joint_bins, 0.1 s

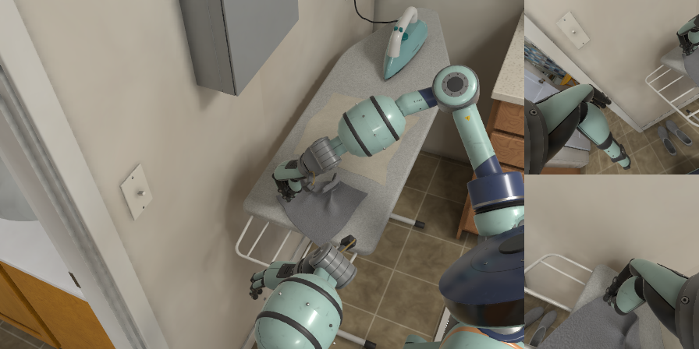R joints -43 135 33 108 77 -44 70, 588 -284 931, -1 0 -100, 100 -9 -1, 0, tips 13 45 120, 22 44 123, 3 48 124, -13 51 122. L joints 123 32 -90 126 -95 90 -85, 426 51 1062, 0 0 -100, -100 0 0, 96, tips 15 12 123, 21 -106 124, 4 -106 125, -13 -107 122. Torso joints 301. Camera 117 577 2097, 36 -57 -74, -89 -45 -8

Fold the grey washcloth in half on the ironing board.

126 126 129 123 136 132 111 78 127 115 130 129 140 129 127 138 129 128 135 128 128 128 128 128 128 128 128 255 128 128 128 128 128 128 128 128 128 128 128 128 128
